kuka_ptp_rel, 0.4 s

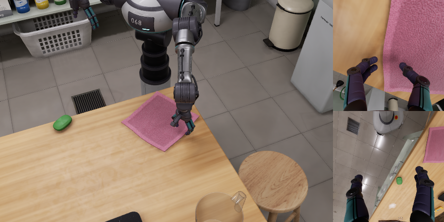R joints 156 10 40 72 -23 -94 -41, 326 -99 1078, 0 0 -100, 27 96 0, 83, tips 0 -50 96, 8 49 97, -8 49 97. L joints 115 9 -17 53 13 -63 52, 439 302 827, 0 -1 -100, -28 -96 1, 36, tips 0 24 96, 8 -23 97, -8 -23 97. Torso joints 217. Camera 1157 544 1784, -61 -25 -75, -39 92 0

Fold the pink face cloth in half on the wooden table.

L: PTP_REL {A1 -1.53, A2 0.20, A3 0.32, A4 -0.46, A5 0.18, A6 1.06, A7 -0.05}
L: GRIP(35.2)
